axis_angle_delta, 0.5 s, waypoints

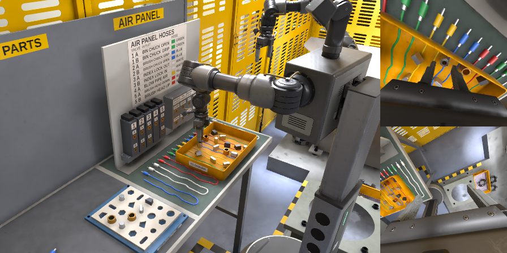R 565 -387 366, 0 0 -100, 0 -100 0, 110. L 545 145 68, -1 0 -100, 49 -87 -1, 38. Base. Camera -390 1188 936, 60 -62 -50, -71 -70 2

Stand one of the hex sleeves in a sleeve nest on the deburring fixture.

right position: 0.0 0.1 0.1
left position: 0.1 -0.2 -3.7; rotation: -0.83 -0.26 -0.48 0.8
base: 0.0 0.0 0.0
